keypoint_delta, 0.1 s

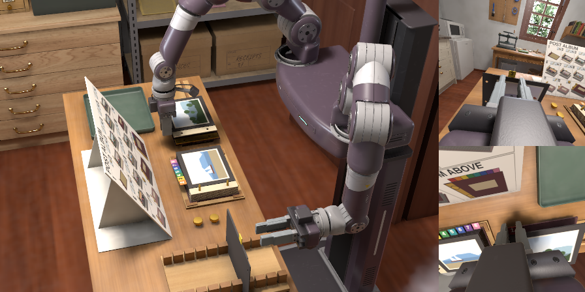R -142 1205 1567, 1 100 0, -27 0 96, 18. L 119 1111 1048, -97 1 -26, -26 -1 97, 28. Base. Camera 2129, 1 63 78, 100 -2 0

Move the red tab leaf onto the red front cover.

R496512518497499508502499492 L500500500500500500500500500 B500500500
